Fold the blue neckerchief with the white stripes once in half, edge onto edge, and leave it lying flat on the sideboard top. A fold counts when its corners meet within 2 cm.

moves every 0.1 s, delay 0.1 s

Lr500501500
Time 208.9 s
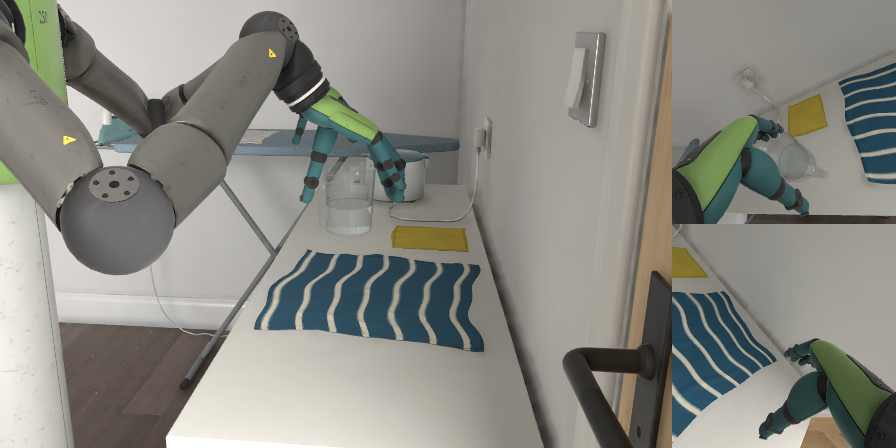C516 R508557465500600499598500519096t515488623i521606624m504606625r487607622l472604602e456544388 L498558591501600500402501480096t515512623i521394624m504394625r487393622l472396602e405553614

R495502503500501501500t500506501i500494501m500494500r500494500l500496502 L499502495500501501500t500494501i500506501m500506500r500506500l500504502
R488504506500502502500t500511501i500489501m500488500r500488500l500491504 L497504488500503502500t500489501i500511501m500512500r500512500l500509504
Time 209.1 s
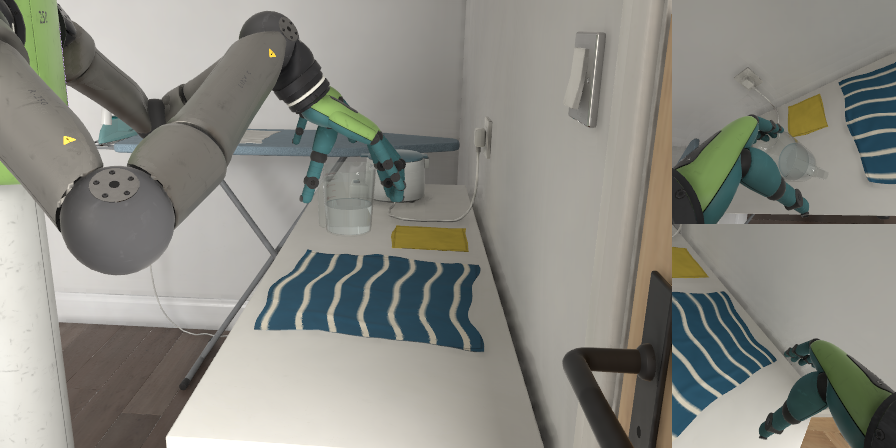C516 R508557465500600499598500519096t515488623i521605624m504606625r487606622l472604602e456544388 L498558591501600500402501480096t515512623i521395624m504394625r487394622l472396602e405553614

R480510510500503503500t500511501i500488501m500488500r500488500 L496510480500506503500t500489501i500512501m500512500r500512500
R475518514500503504500t500512500i500488500m500488500r500488500 L495517475500507504500t500488500i500512500m500512500r500512500
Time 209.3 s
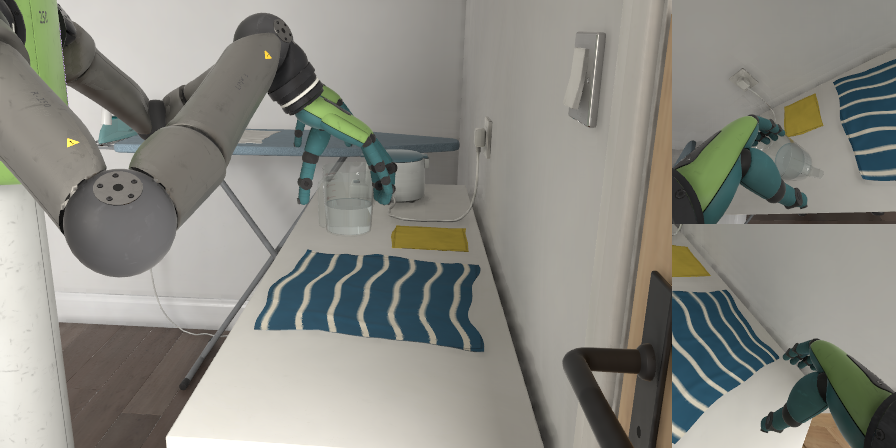C516 R503559467498600500599502516082t515498624i521595626m504595625r488596622l472596606e456546390 L497560587498600500401498485082t515502624i521405626m504405625r487404622l472404606e406554613

R473526515499504505500t500512500i500489500m500488500r500488500l501495503 L495524474500508505500t500488500i500511500m500512500r500512500l501505503
R474530514499505505500t500512500i500489500m500488500r500488500l501490503 L495529474500508506500t500488500i500511500m500512500r500512500l501510503
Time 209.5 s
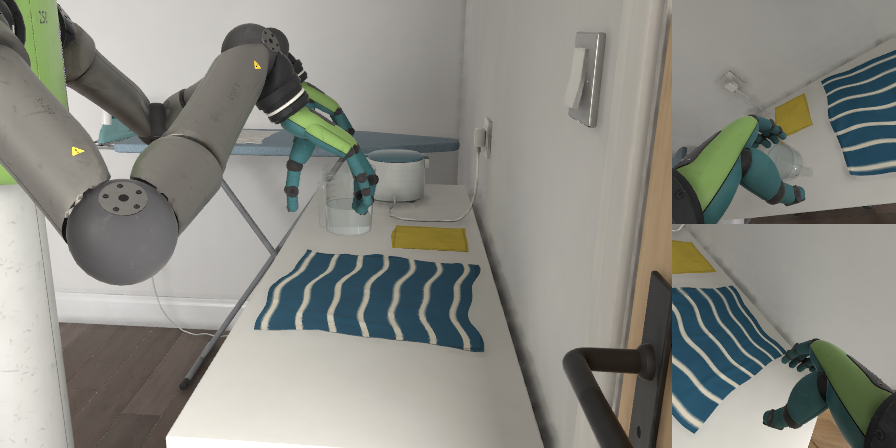C516 R499563470495600499599505515071t515503624i521589626m504590625r488590622l472595606e456548391 L496564582496600500401496489071t515497624i521411626m504410625r488410622l472405606e406555612

R475534514500504505500t500503500i500499500m500499500r500494500l500490502 L495533475500508506500t500497500i500501500m500501500r500506500l501510502
R476538513500504506500t500507500i500497500m500499500r500496500l500491501 L495537477499508505500t500493500i500503500m500501500r500504500l500509501
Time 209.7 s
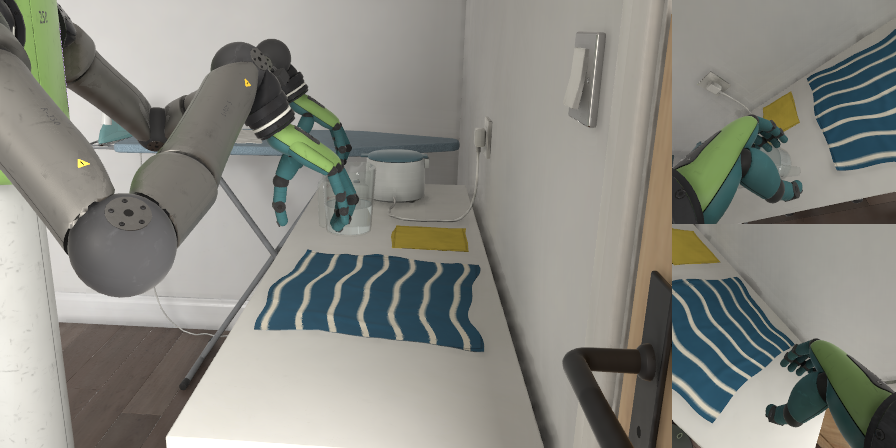C516 R492572473490600499599510510057t515511624i521583626m504583625r488582622l473586609e453554394 L495573575490599501401490497057t515489624i521417626m504417625r488418622l473414609e406559609

R479542511499504506500t500503500i500497500m500496500 L495541480499508505500t500497500i500503500m500504500
R481546510499504505500t500503500m500495500 L496545481500508505500t500497500m500505500
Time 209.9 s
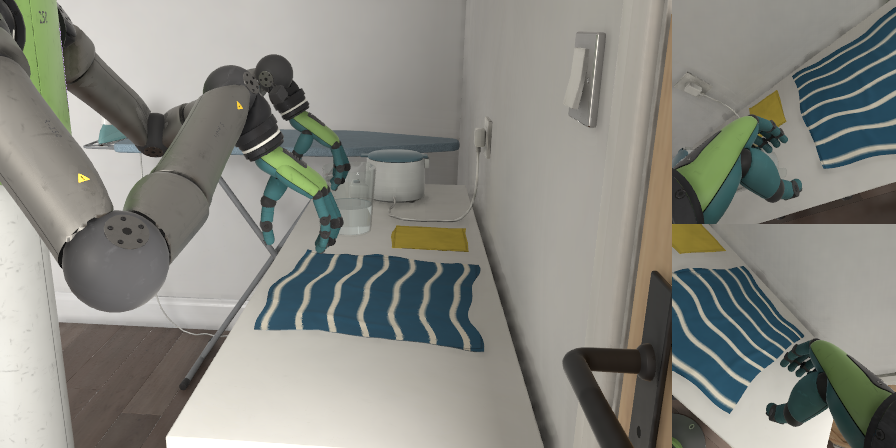C516 R487581476486599499599514507054t515514624i521582626m504583625r488581622l472583609e450559396 L493582571486599501401486503053t515486624i521418626m504417625r488419622l473417609e405561607

R486543508500504504500t500502500m500499500e486515503 L498541486500507504500t500498500m500501500
R491534505500503503500t500508499i500496499m500499499 L498533491500505503500t500492499i500504499m500501499
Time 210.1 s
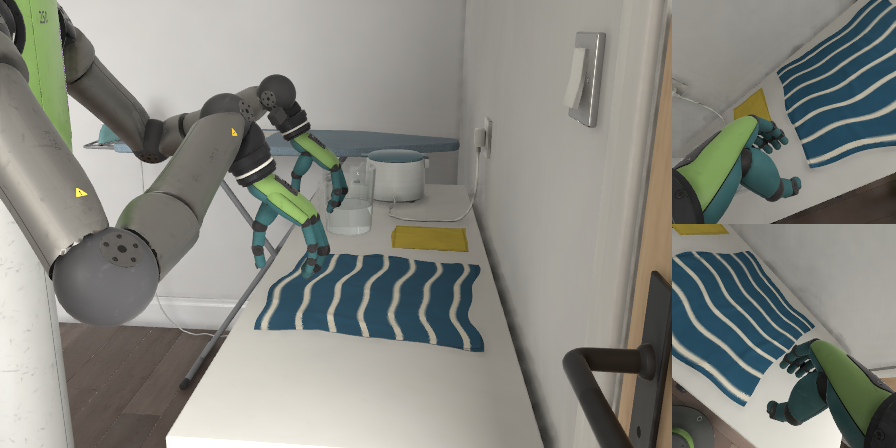C516 R483591477482598499598518504051t515514624i521580626m504580625r488580622l473582609e447562397 L493591567483599502402483508051t515486624i521420626m504420625r488420622l472418609e404564605

R496521503t500501500i500499500m500499500 L499521495500503502500t499500500i500501500m500501500
R498509501500500501500t500498500 L500508498t500502500
